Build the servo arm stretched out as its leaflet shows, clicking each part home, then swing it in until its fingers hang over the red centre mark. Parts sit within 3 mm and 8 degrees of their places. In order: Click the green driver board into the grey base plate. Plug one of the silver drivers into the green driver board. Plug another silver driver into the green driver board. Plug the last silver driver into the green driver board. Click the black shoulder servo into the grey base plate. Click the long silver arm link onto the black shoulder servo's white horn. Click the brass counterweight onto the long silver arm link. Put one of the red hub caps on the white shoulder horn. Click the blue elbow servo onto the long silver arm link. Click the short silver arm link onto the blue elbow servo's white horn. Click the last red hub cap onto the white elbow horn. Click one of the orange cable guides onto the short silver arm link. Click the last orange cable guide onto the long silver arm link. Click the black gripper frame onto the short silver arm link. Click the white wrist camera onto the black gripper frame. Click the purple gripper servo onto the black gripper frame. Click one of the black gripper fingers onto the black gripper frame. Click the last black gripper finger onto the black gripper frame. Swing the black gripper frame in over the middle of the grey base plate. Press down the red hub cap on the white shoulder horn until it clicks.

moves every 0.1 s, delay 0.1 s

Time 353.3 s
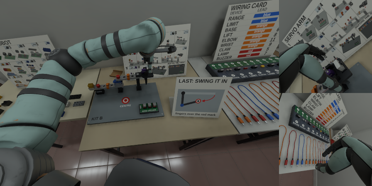C552 R615544293527596488556495583013t513522605i513557606m506536562e623509211 L504571350500600502513502401080t513509604i517411604m504419606e434542317 E517539

hold
L499499499t500495501i500502501m500502500
L499506499499500501500i500505501m500505500
L500515500
L500519500t500496501m500501500
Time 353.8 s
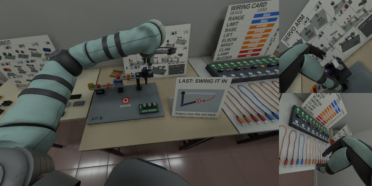C552 R615544293527596488556495583013t513522605i513557606m506536562e623509211 L504574350499600501513501401078t513506604i518415605m503415605e434542318 E517539

L499518499t500499500i500501500m500501500
L498514499t500501500
L499510499t500501500e501512500
L499505499t500501500e502509500
Le502504500
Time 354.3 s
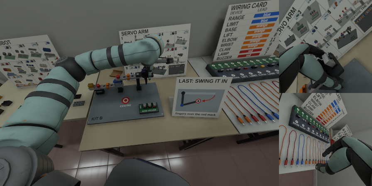C552 R615544293527596488556495583013t513522605i513557606m506536562e623509211 L505582350499600501513501401076t513505605i518417605m503416605e434548318 E517539

hold
Lt500498500i500502500m500502500
Lt500496500i500505500m500505500
Lt500496500m500505500
Lt500496500i500504500m500505500
Lt500496500i500505500m500505500
Lt500496500m500505500
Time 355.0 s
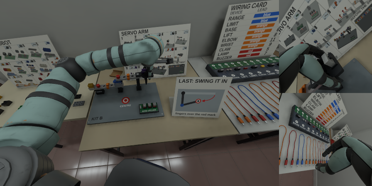C552 R615544293527596488556495583013t513522605i513557606m506536562e623509211 L505583350499600501513501401066t513500605i518422605m504421605e434549317 E517539

Lt500497500i500505500m500505500
Lt500497500i500499500m500505500
Lt500497500i500499500m500501500
Lt500492500i500506500m500502500
Lt501482499i499514499m500506499
Lt501473496i499519498m500511498
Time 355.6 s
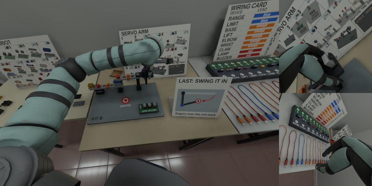C552 R615544293527596488556495583013t513522605i513557606m506536562e623509211 L505583350499600501513501401056t513495605i518427605m504426605e434549317 E517539

Lt501473497
Lt502472496i500519498m500512499
L499498498
L499498491
L499498482m500511498
L497498476
L495499472
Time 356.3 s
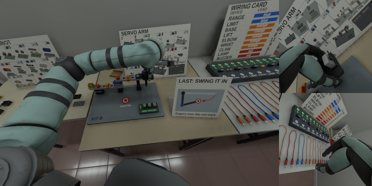C552 R615544293527596488556495583013t513522605i513557606m506536562e623509211 L505582345499600502513502401054t511495605i519428605m504427605e433548317 E517539

L490499470499499500500
L485499471499497500500t506471496
L481499474499496501500
L478498478499495501500
L475499481499494500500e487480495
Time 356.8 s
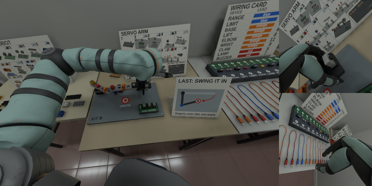C552 R614544293527596488556495583013t513522605i513557606m506536562e623509211 L499582330499600501516501401054t513495605i519429605m504428605e429540317 E517539

L473499485499493500500
L471498491500491501500
L469498495500490501500
L469499500499489500500e480487490
L470499504499489500500e479489490
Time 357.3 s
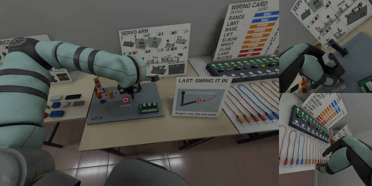C552 R615544293527596488556495583013t513522605i513557606m506536562e623509211 L484582324499600501531501405054t514495605i518429605m504428605e419531313 E517539

L474498506500490501500
L479499506500491501500
L488498504
L495499501500498500500
hold
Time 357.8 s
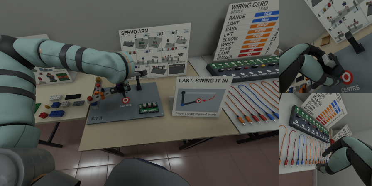C552 R615543292527596488556495583013t513522605i513557606m506536562e623509211 L474582327499600500544501410054t514495605i518429605m504428605e411527308 E517539

hold
Lt502476497i499514499m500509499
Lt501491500i499506500m500503500
Lt500501500i500499500m500499500
Lt500501500i500499500m500499500
Lt500501500i500498500m500498500
Lt500502500i500498500m500498500
Lt500505500i500494500m500494500
Lt500509500i500490500m500490500
Lt499506500
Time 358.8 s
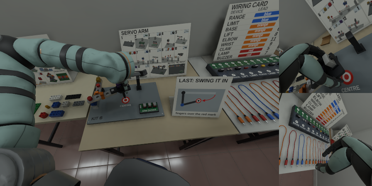C552 R615543292527596488556495583013t513522605i513557606m506536562e623509211 L474582327499600500544501410066t513501605i518422606m504422605e411527308 E517539

hold
L500497499i499499500
L500487499
L499474499500501500500
L495467499500505500500
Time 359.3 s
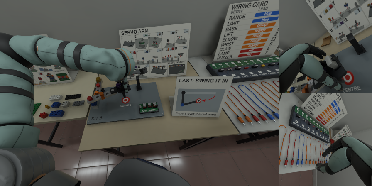C552 R615543292527596488556495583013t513522605i513557606m506536562e623509211 L474578327499600500544501410077t513506605i518416605m504416605e411525307 E517539

L490464500500511500500
L481466501500519500500
L472470502499526500500
L469473502499530499500
L469476502500531500500
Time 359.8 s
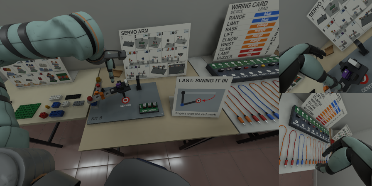C552 R615543292527596488556495583013t513522605i513557606m506536562e623509211 L465561328500600499512500401077t513506605i517416605m504415605e396523296 E517539

L469477502500531500500
L470477503500531500500
L470477503500529500500
L471478503500525500500
L476482502500519500500
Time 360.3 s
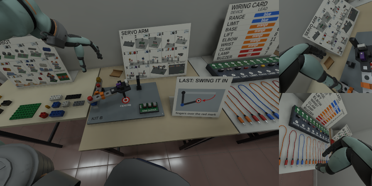C552 R615543293527596488556495583013t513522605i513557606m506536562e623509211 L448549330500600500456500410077t513506605i517416605m504415605e378521270 E517539

L481487501500513500500
L489492500500507500500
hold
hold
hold
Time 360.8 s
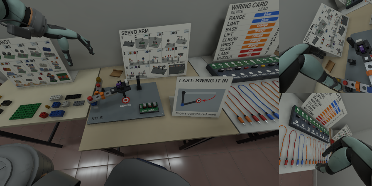C552 R615543293527596488556495583013t513522605i513557606m506536562e623509211 L441544330500600500442500419077t513506605i517416605m504415605e376519262 E517539

L500499499
hold
L500499500
hold
L500499499
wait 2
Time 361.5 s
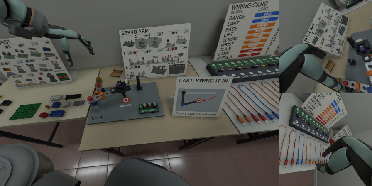C552 R615543293527596488556495583013t513522605i513557606m506536562e623509211 L441544330500600500442500419077t513506605i517416605m504415605e376519262 E517539

hold
L500499499t500501500i500499500m500504500
Lt500502499i498498499m500520495
Lt500503499i496497499m500540480
Lt500503499i496496499m501540467
Lt500503499m502525464
hold
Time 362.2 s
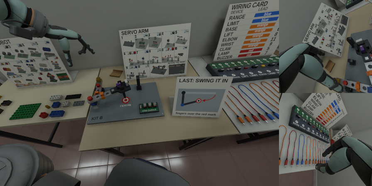C552 R615543293527596488556495583013t513522605i513557606m506536562e623509211 L441544331500600500442500419061t513509604i514412604m504459579e376519262 E517539

hold
hold
Lm500500499
L499502500t500491501i499504501
L496512504501502500500t500490501i499505501
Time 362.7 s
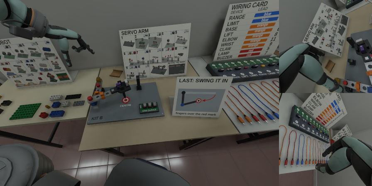C552 R615543293527596488556495583013t513522605i513557606m506536562e623509211 L441545331500600500442500419059t513510603i513413604m505463563e376519262 E517539

L492525508502504499500i500505501
L489537511503507498500t500493500i500502499
L487544513503509497500t500493500i500499499
L486547514504510497500t500493500i500498498
L486546513504510497500t500494500
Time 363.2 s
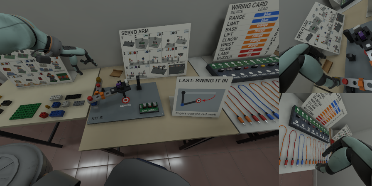C552 R615543293527596488556495583013t513522605i513557606m506536562e623509212 L436564337503600504432505427041t513497604i513422607m505463563e376519259 E517539

L489541510503508497500t500495500
L492534507503506498500t500496500i500502499
L495524504502504499500t500496500i500506500
L498515502t500496500i500506500
L499506500501501500500t500496500i500506500
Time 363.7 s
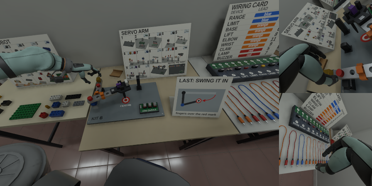C552 R615543293527596488556495583013t513522605i513557606m506536562e623509211 L432583342508599508424511436033t513490604i513425605m505463563e376522263 E517539

Li500506500
Li500506500
Lt500497500i500506500
Li500505500
Lt500497500i500505500
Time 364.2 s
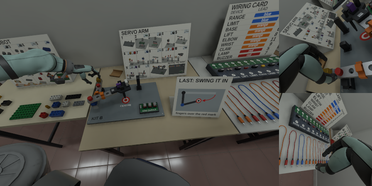C552 R615543293527596488556495583013t513522605i513557606m506536562e623509211 L431584342508599508424511436024t513485604i513434605m505463563e376522263 E517539

Lt500497500i500505500
L501498499t500497500i500504500
Lt500497500i500504500
Lt500497500i500504500
Lt500497500i500504500
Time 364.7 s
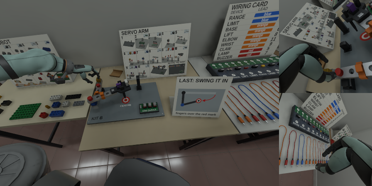C552 R615543293527596488556495583013t513522605i513557606m506536562e623509211 L432584342508599508424511436017t513481604i513440605m505463563e376522263 E517539

Lt500497500i500504500
Lt500496500i500504500
Li500504500
Lt500496500i500504500
Lt500496500i500504500
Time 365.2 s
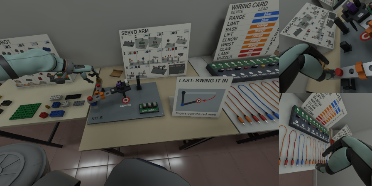C552 R615543293527596488556495583013t513522605i513557606m506536562e623509211 L432584342508599508424511436009t513477604i513446605m505463563e376522263 E517539

Li500504500
Lt499496500i500505500
Lt499496500i500504500
hold
Lt500499500
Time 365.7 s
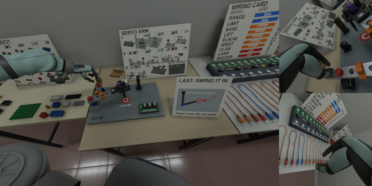C552 R615543293527596488556495583013t513522605i513557606m506536562e623509211 L432584342508599508424511436001t512471604i513452605m505463563e376522263 E517539

L500499499t501494498i501507498m500500499
L499507499t500499500i500501500
L499515498500500499500t501495498i501505498
L499515498t501487495i502513494m500500498
L499511499t500501500i500499500m500500501
L500506499t501493498i501507498m500500499
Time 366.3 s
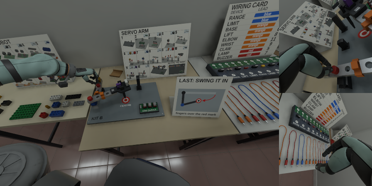C552 R615543293527596488556495583013t513522605i513557606m506536562e623509211 L431590342509599508424512436000t513466603i514458604m505463561e376523265 E517539

L500503499t502484493i503515492m500500497
L500503499t503478490i504521488m500500497
Lt503481491i504518490m500500497
L501503500t503485494i503514493m500500497
Lt501503501i499496501m500500504
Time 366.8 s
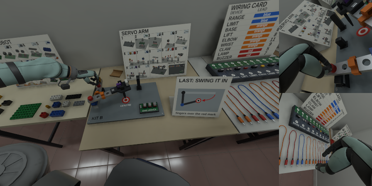C552 R615543293527596488556495583013t513522605i513557606m506536562e623509212 L431592342509599508424512436000t512465603i515459603m505463558e376524266 E517539

L500499501t501503502i499494502
L500494500m500500502
L500488499m500500502
L500485498500500500500m500500501
L500489498
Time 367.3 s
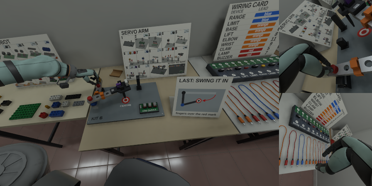C552 R615543293527596488556495583013t513522605i513557606m506536562e623509211 L431590342509599508424512436000t512468605i514453605m505463561e376523264 E517539

hold
hold
hold
hold
L500485499
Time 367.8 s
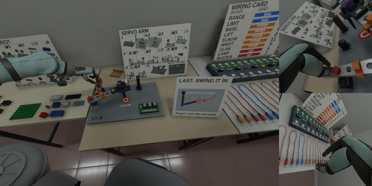C552 R615543293527596488556495583013t513522605i513557606m506536562e623509211 L431587342509599508424512436000t512468605i513453606m505464562e376523264 E517539

L500471498t500502500i500498500
L500459498t500508500i499492500
L500450499t500513500i499487500
L500450499t500517500i499483500
L500455499t500518500i500482500
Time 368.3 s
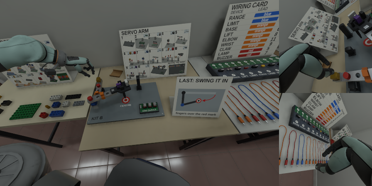C552 R615543293527596488556495583013t513522605i513557606m506536562e623509211 L431571342509599508424512436007t512475605i513446606m505463562e375520260 E517539

L501465500t500518500i500482500
L500477499t500519500i500482500
L500488499t500516499i500485499
hold
hold
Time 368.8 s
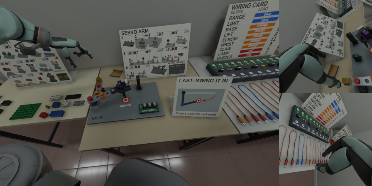C552 R615543293527596488556495583013t513522605i513557606m506536562e623509211 L431555342509599508424512436050t512503605i512417606m505463562e376519260 E517539

hold
hold
hold
hold
hold
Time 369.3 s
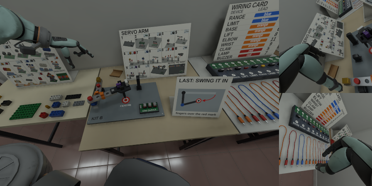C552 R615543293527596488556495583013t513522605i513557606m506536562e623509211 L431555342509599508424512436055t512507604i513414605m505463562e376519260 E517539

hold
hold
hold
hold
hold
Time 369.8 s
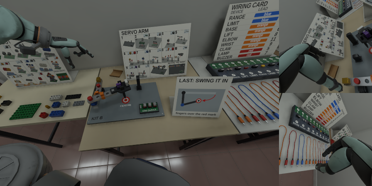C552 R615543293527596488556495583013t513522605i513557606m506536562e623509211 L431555342509599508424512436055t512507604i513414605m505463562e376519260 E517539

done
